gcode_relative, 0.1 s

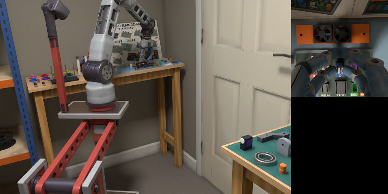R 855 -166 904, 24 16 -96, 57 -82 0, 0, tips 18 -6 146, 18 7 146, -18 12 147, -18 -12 147. Base. Camera -1076 -506 1272, 93 17 -32, 16 -98 -6

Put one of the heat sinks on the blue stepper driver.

G91 G1 X0.0 Y-0.1 Z-1.1 A-0.2 B0.1 C-0.3 S0.0
